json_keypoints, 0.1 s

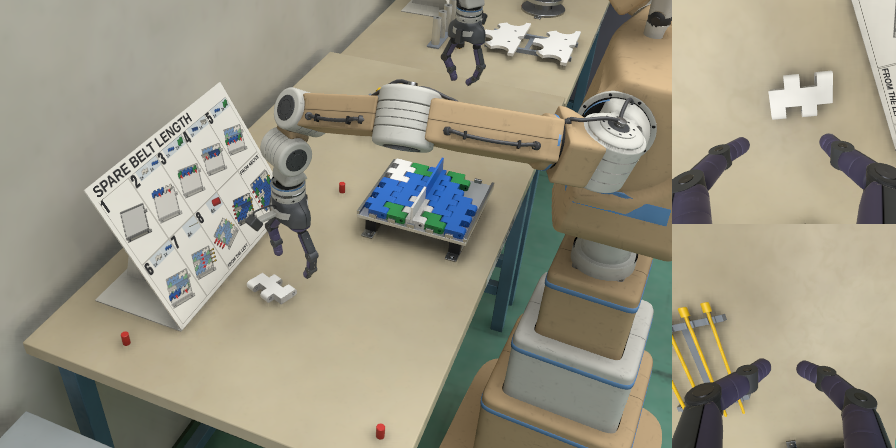R 441 -308 1002, 0 0 -100, -98 18 0, 24, tips 0 -21 146, 0 20 146. L 500 396 932, -1 -1 -100, 94 -35 -1, 68, tips 0 43 146, 0 -41 147. Base. Camera -63 1286 1830, 37 -70 -61, -88 -47 0
{"right": {"points": [441.3, -308.1, 1122.1, 462.5, -311.7, 1002.1, 419.4, -304.0, 1002.2], "thumb": [0.0, -20.7, 146.1], "index": [0.0, 19.8, 146.3]}, "left": {"points": [501.6, 396.7, 1052.1, 541.5, 380.7, 931.8, 459.4, 411.2, 932.4], "thumb": [0.0, 42.8, 146.4], "index": [0.0, -41.4, 146.7]}, "base": [0.0, 0.0, 0.000]}

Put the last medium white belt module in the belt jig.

{"right": {"points": [441.7, -308.3, 1122.0, 462.9, -312.0, 1001.9, 419.6, -304.2, 1002.1], "thumb": [0.0, -20.5, 146.3], "index": [0.0, 20.1, 146.4]}, "left": {"points": [518.6, 405.8, 1029.0, 561.1, 392.8, 909.1, 477.1, 419.0, 908.8], "thumb": [0.0, 43.5, 146.0], "index": [0.0, -41.7, 146.7]}}
